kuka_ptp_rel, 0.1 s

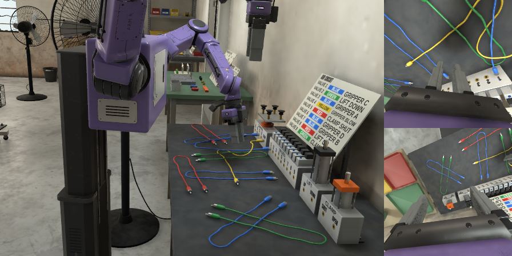R joints 170 32 42 105 5 -109 78, 391 -163 459, 0 0 -100, 0 100 0, 94. L joints 132 61 26 134 -89 -53 46, 400 220 101, 22 -16 -96, 60 80 0, 24. Torso joints 829. Base. Camera 305 -1079 541, -6 95 -30, 100 8 5

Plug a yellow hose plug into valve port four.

L: PTP_REL {A1 -2.12, A2 -3.06, A3 1.75, A4 -0.94, A5 0.33, A6 1.61, A7 -2.13}
